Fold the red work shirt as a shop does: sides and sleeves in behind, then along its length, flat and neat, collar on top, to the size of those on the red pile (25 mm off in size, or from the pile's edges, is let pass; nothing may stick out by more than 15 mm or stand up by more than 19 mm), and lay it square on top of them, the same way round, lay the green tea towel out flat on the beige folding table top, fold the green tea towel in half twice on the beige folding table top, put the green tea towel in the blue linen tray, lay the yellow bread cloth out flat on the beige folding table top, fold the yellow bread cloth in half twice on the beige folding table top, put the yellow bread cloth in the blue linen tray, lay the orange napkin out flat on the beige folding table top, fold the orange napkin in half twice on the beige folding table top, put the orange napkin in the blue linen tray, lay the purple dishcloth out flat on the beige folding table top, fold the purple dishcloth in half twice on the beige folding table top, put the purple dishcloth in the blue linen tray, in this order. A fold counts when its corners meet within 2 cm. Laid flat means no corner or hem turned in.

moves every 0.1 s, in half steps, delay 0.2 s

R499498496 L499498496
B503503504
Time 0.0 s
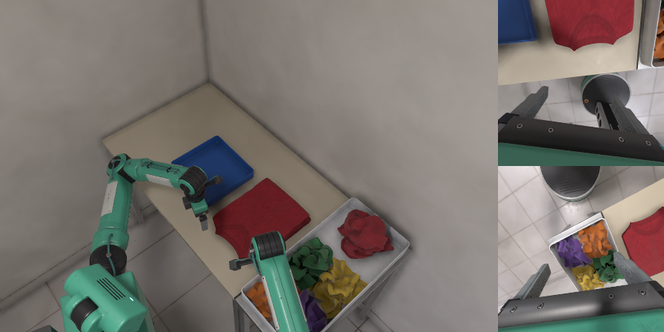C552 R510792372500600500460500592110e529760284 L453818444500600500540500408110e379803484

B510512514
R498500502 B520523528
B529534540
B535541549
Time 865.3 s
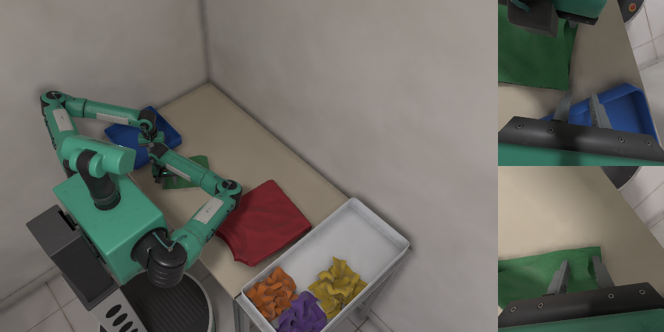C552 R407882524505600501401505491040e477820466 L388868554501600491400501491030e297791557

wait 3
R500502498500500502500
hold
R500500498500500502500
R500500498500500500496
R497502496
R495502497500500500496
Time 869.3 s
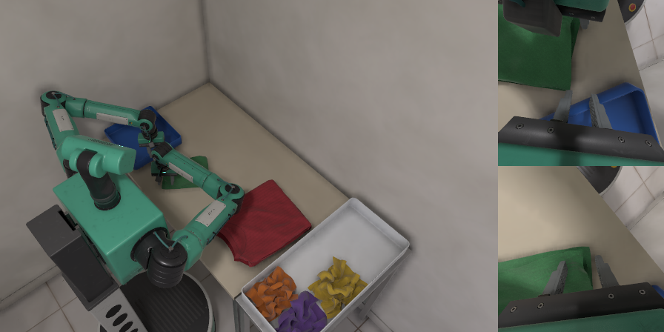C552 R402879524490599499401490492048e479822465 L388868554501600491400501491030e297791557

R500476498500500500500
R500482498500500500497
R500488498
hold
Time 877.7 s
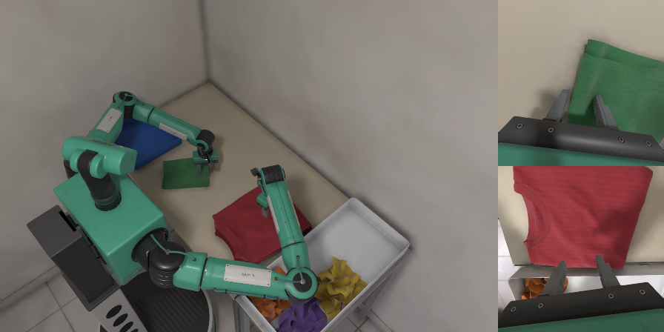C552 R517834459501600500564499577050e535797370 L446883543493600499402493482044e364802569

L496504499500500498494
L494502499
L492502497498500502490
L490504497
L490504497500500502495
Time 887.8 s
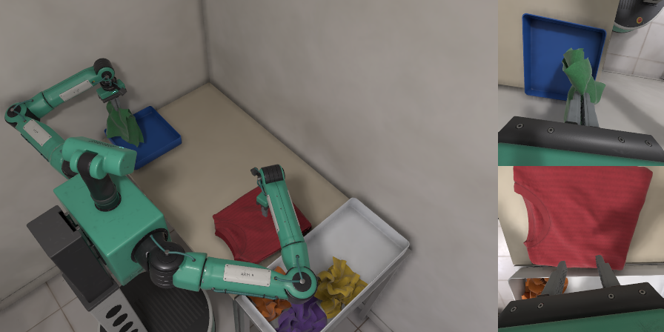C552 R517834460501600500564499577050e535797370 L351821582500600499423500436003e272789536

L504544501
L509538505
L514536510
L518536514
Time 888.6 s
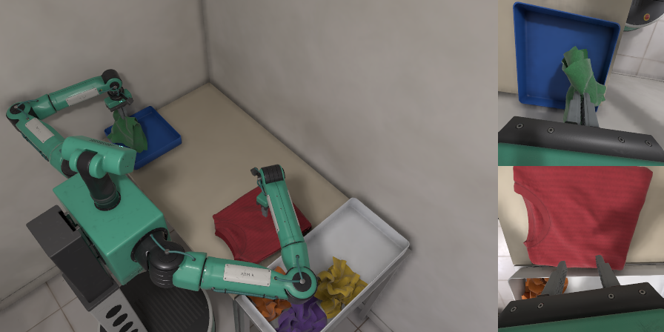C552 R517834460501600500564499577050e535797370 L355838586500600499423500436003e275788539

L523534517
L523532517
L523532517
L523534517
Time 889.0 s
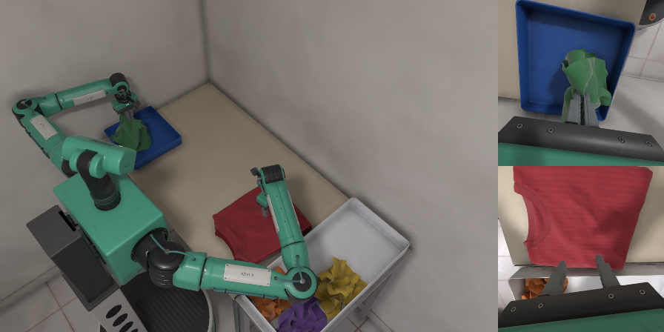C552 R517834460501600500564499577050e535797370 L359845589500600499423500436003e279787543

L522534515
L524532515
L523532517
L523534517
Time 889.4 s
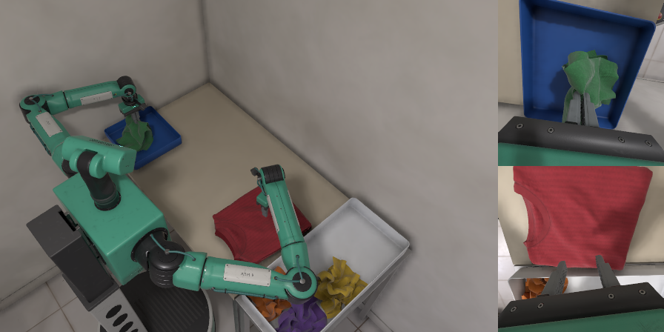C552 R517834460501600500564499577050e535797370 L364852594500600499423500436003e284787547

L524534517
L524534517
L525532519
L523534519
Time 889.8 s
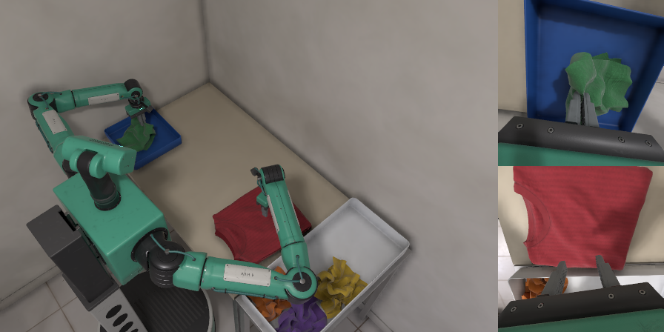C552 R517834460501600500564499577050e535797370 L369860598500600499423500436003e290787552

L523532517
L520530515
L518526514
L518524512
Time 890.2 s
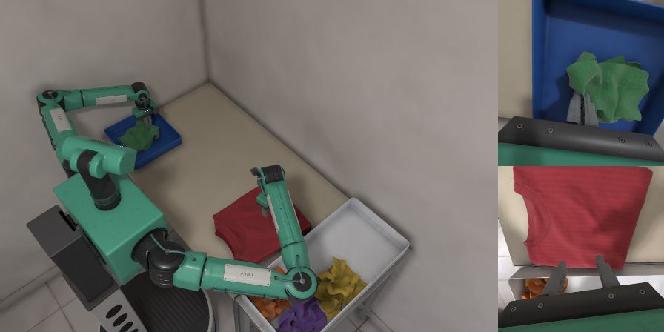C552 R517834460501600500564499577050e535797370 L375868602500600499423500436003e298789557

L516522512
L518522512
L515518510
L511516507
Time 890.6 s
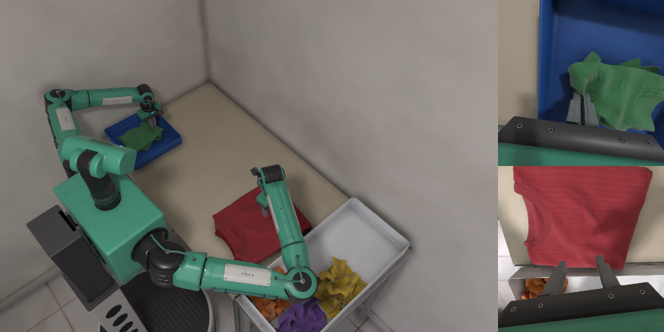C552 R517834460501600500564499577050e535797370 L378874605500600499423500436003e303791560

L507512505e517498510
Re501496504 L505506503
hold
hold
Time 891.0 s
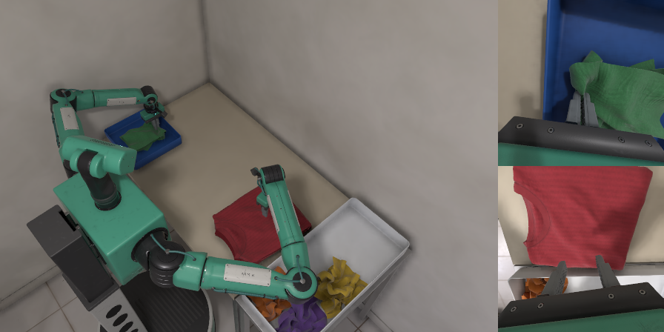C552 R517834460501600500564499577050e535797370 L380878607500600499423500436003e305791561

hold
hold
hold
L497494496
L495488493
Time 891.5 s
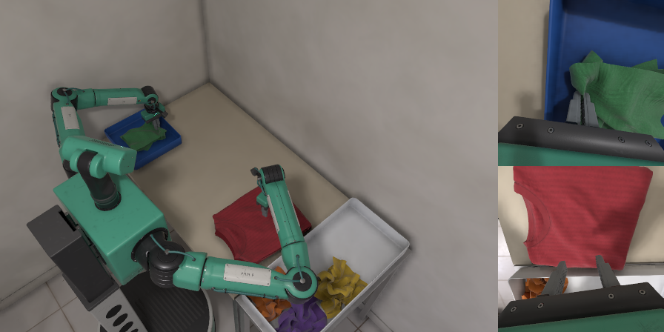C552 R517834460501600500564499577050e535796370 L381878608500600500423500436003e306790562

L490478489
L486470486
L481464482
L481458482
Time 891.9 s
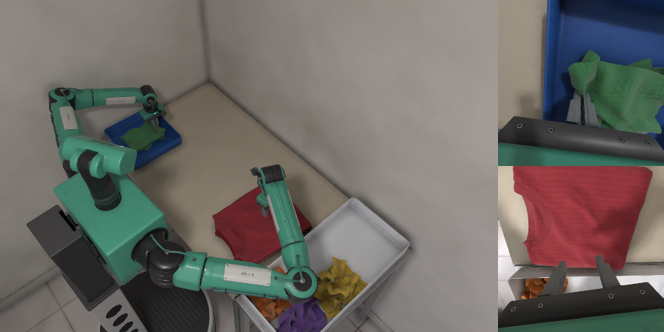C552 R517834460501600500564499577050e535796370 L379874606500600500423500436003e303789560

L481456480
L481456480
L479452481
L477450481
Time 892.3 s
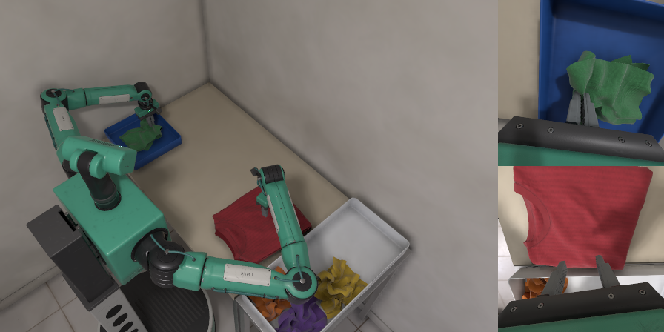C552 R517834460501600500564499577050e535796370 L376867603500600500423500436003e298788558

L479448479
L479446477
L479444477
L477444477
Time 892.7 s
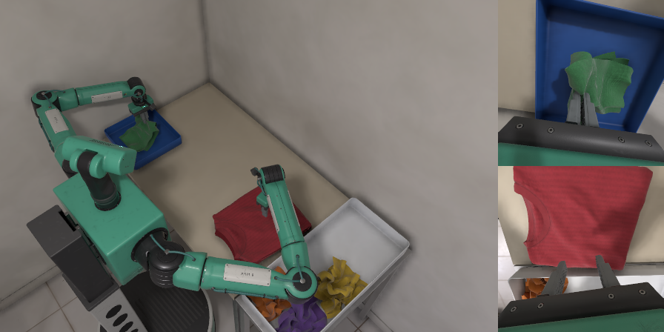C552 R517834460501600500564499577050e535796370 L371855599500600500423500436003e290787553

L479444477
L479446477
L477444477
L477444477
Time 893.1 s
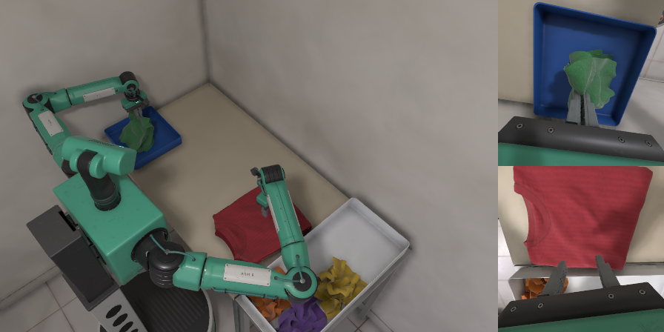C552 R517834460501600500564499577050e535796370 L366844594500600500423500436003e285787548

L477444477
L479444477
L480448474
L486448472
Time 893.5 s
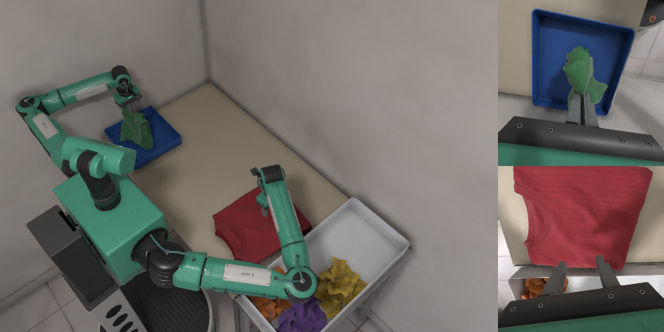C552 R517834460501600500564499577050e535796370 L361833590500600500423500436003e280787544

L498454468
L507460463
L520466455
L530472452
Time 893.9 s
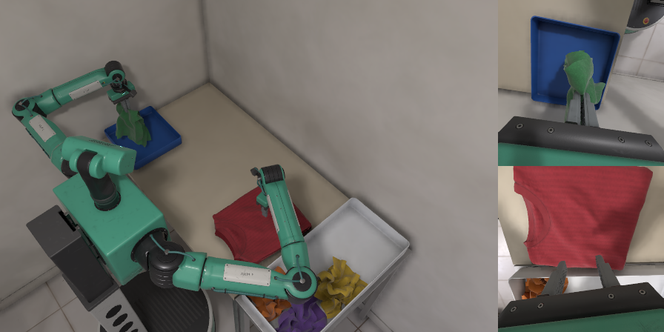C552 R517834460501600500564499577050e535796370 L360823584500600500423500436003e278787543

L537474448
L539478446
L541482444
L541488442
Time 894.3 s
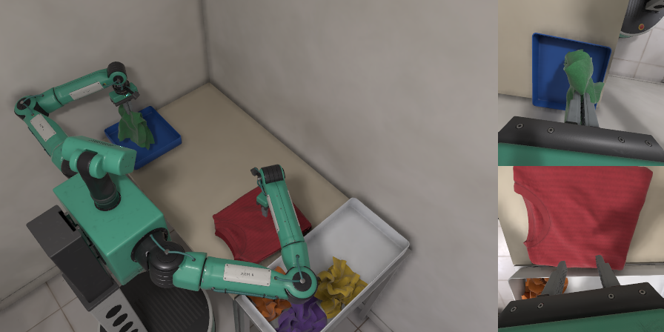C552 R517834460501600500564499577050e535796370 L366819575500600500423500436003e280786544

L544494439500502500500
L546498439
L548500439500504500500
L548500439e542484529
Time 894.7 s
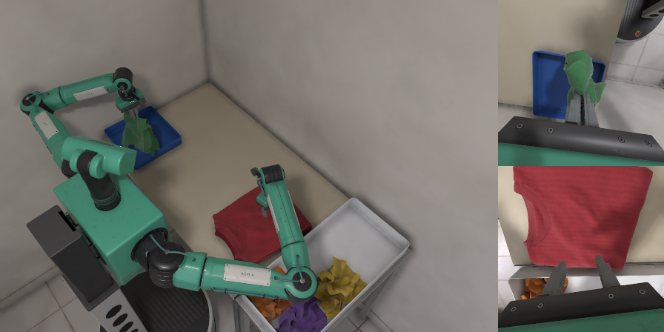C552 R517834460501600500564499577050e535796370 L375817563500600500423500436003e285785549

L546500437498502500500
L546498437498502500500
L546502439500504498500
L548502439e557482531
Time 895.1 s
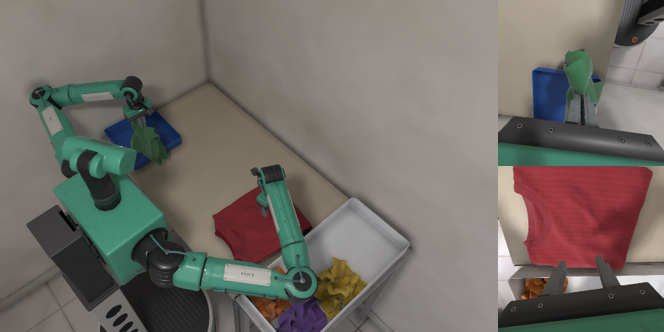C552 R517834460501600500564499577050e535796370 L387818549499600500422499438003e296781556

L546502439500502500500
L546500439498502500500
L546500439498504500500e570476527
L543500444
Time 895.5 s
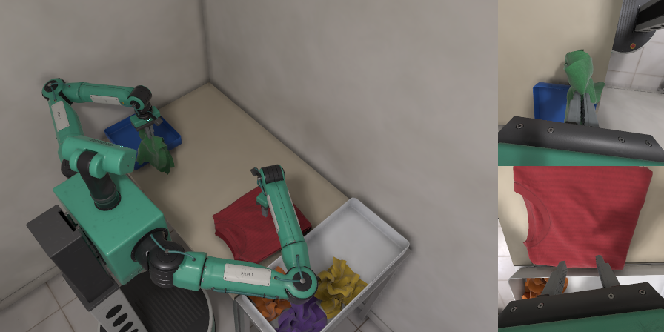C552 R517834460501600500564499577050e535796370 L396818538500600500420500440003e305778561

L527500462
L510498485500500498500
hold
hold
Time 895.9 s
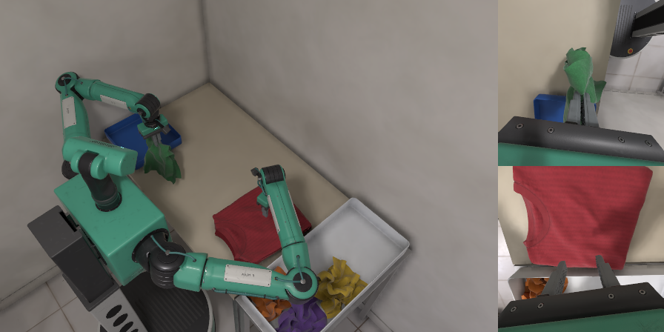C552 R518834459501600500564499577050e535796370 L403819529499600500419499441003e318774566

hold
hold
L517502476
L534506453500502500500
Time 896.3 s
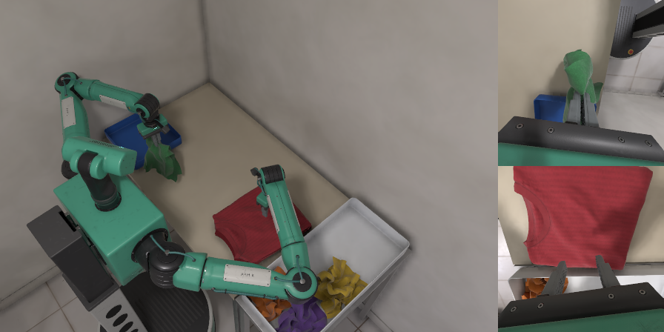C552 R517834459501600500564499577050e535796370 L403819529500600500419500441003e318774566

L541512448
L536516457500502500500
L526524468
L521532477
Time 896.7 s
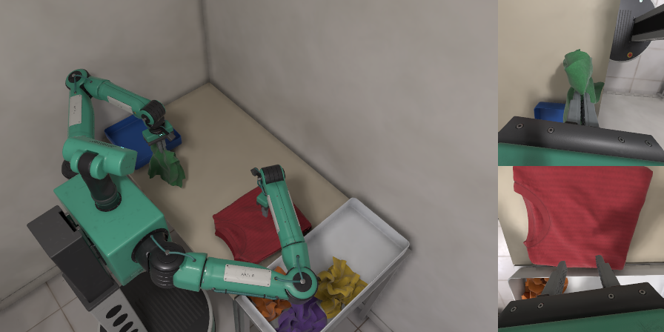C552 R518834459501600500564499577050e535796370 L411821520500600500419500442003e332772569

L518538483
L520540487
L524540495
L527542504
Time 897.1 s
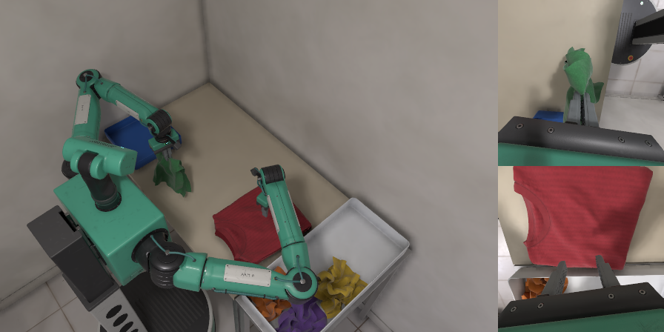C552 R517834459501600500564499577050e535796370 L415828517500600500418500442003e338774570

L528542514500498500500
L531544520e523518503
L534544526
L534544528502498498500
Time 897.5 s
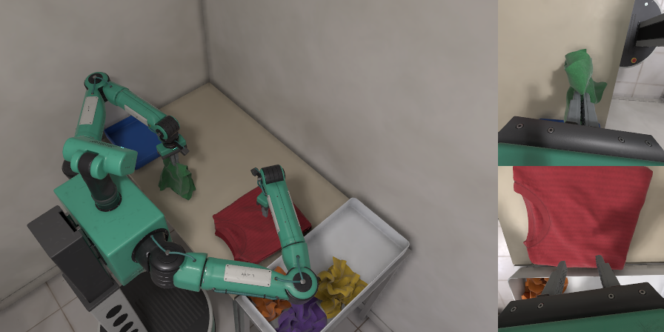C552 R517834459501600500564499577050e535796370 L422838519499600499419499442003e345779571

L534544530
L534544530500496498500
L536546527
L536546527
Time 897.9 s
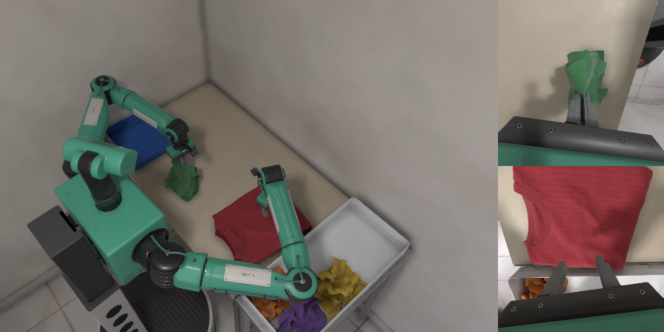C552 R517834459501600500564499577050e535796370 L428847524500600500419500441003e348782571

L536544527502498500500
L534544528e530516498
L534544528500498500500
L536544527500498498500
